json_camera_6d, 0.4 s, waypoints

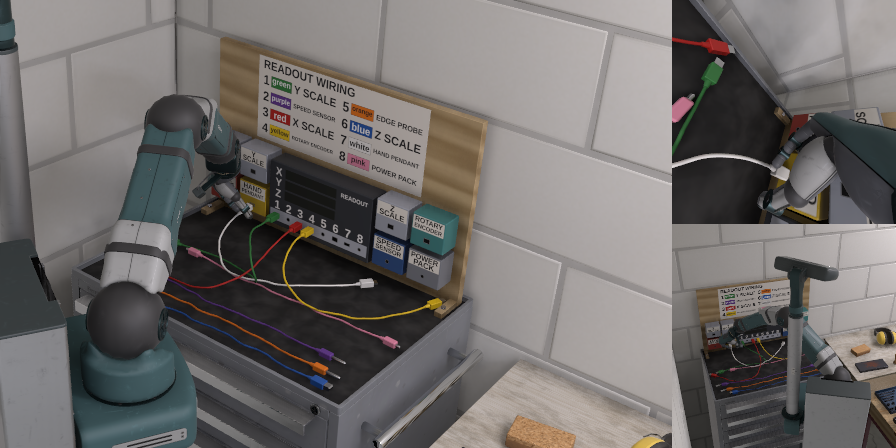R -212 -36 2215, 41 72 56, -49 -35 80, 24, tips 12 2 124, 20 43 118, 5 40 64. Base. Camera 1118, 6 -87 -48
{"arm": {"position": [-0.212, -0.036, 2.215], "rotation": [-0.771, 0.600, -0.211, -0.488, -0.345, 0.802], "gripper": 0.024, "thumb": [0.012, 0.002, 0.124], "index": [0.020, 0.043, 0.118], "middle": [0.005, 0.040, 0.064]}, "base": [0.000, 0.000, 0.000]}

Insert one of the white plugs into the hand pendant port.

{"arm": {"position": [-0.212, -0.038, 2.218], "rotation": [-0.772, 0.601, -0.210, -0.487, -0.346, 0.802], "gripper": 0.025, "thumb": [0.012, 0.002, 0.123], "index": [0.020, 0.045, 0.118], "middle": [0.005, 0.040, 0.064]}, "base": [0.000, 0.000, -0.001]}
